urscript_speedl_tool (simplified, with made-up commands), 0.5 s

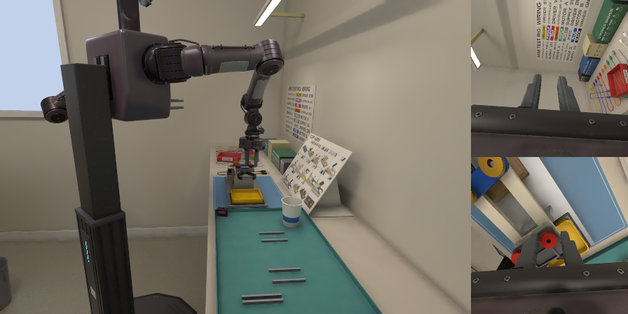R 79 338 1150, 0 100 0, 89 0 -45, 32. L -293 91 1432, 89 -1 46, 1 100 0, 24. Base. Camera 1349, 0 26 97, 100 -2 0

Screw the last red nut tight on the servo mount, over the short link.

right: speedl(in_tool([-0.001, -0.001, -0.001, 0.01, 0.01, -0.86]), a=5)
right: rq_move(196)
left: speedl(in_tool([0.000, 0.000, 0.000, 0.00, 0.00, 0.00]), a=5)
left: rq_move(200)
set_base([0.000, 0.000, 0.000])
